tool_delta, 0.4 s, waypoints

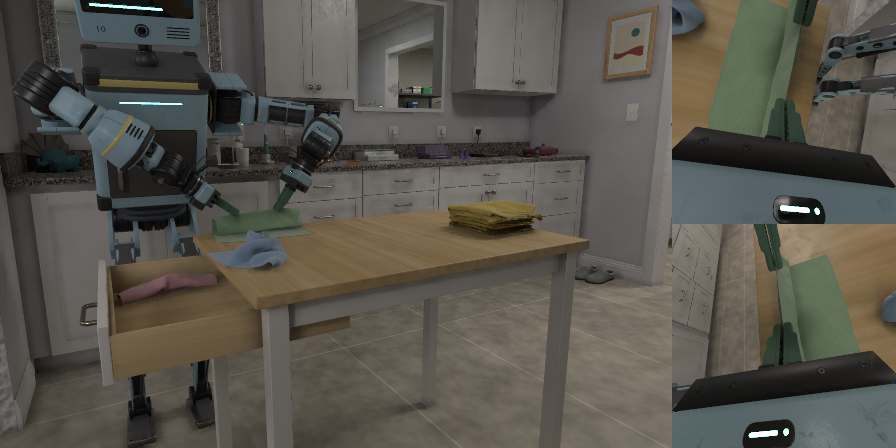R -288 190 1242, 68 60 42, 46 10 -88, 2. L -170 189 1300, -54 82 -18, -46 -10 88, 2. Base. Camera 1017, 0 18 98, 100 1 0

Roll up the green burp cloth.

R500506501502500503501 L499494501497500498498 B500500500
